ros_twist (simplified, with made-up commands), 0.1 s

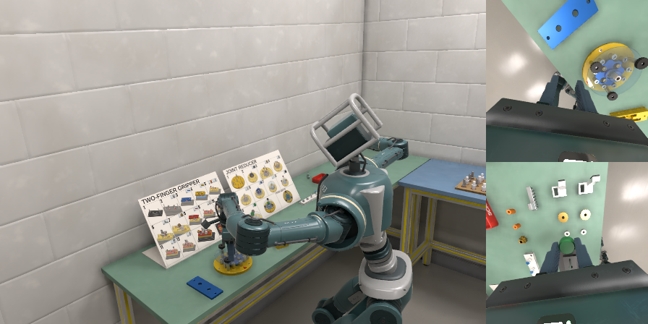R 147 -693 118, -1 -1 -100, -97 23 1, 29. L 412 251 125, 1 0 -100, 37 -93 1, 34. Base. Camera -166 1295 861, 42 -85 -31, -91 -42 -6

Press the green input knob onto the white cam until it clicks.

right_twist: {linear: {x: 0.134, y: 0.255, z: 0.002}, angular: {x: 0.00, y: -0.01, z: 0.29}}
right_gripper: {position: 0.019}
left_twist: {linear: {x: -0.112, y: 0.127, z: 0.022}, angular: {x: 0.00, y: 0.00, z: 0.00}}
left_gripper: {position: 0.034}
cmd_vel: {linear: {x: 0.000, y: 0.000}, angular: {z: 0.00}}
